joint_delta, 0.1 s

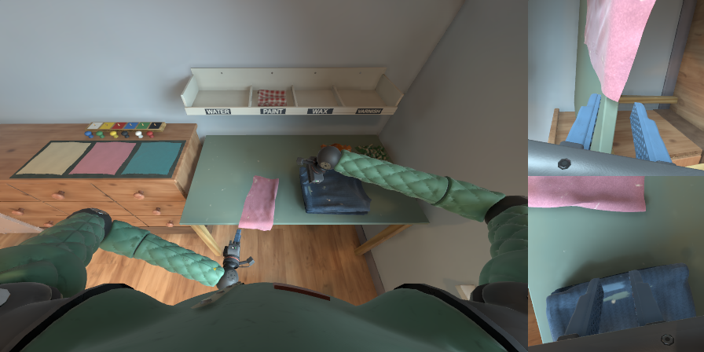R joints 46 55 -71 120 54 -67 -32, 648 -195 943, 24 25 -94, 96 5 26, 30. L joints 42 40 -122 115 -50 -92 24, 436 124 765, 95 -10 -29, -29 9 -95, 34. Torso joints 870. Base. Head 0 52. Camera 136 -1 1622, 61 0 -79, 0 -100 0

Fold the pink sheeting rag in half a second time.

L498498500493493498503500 B500500500
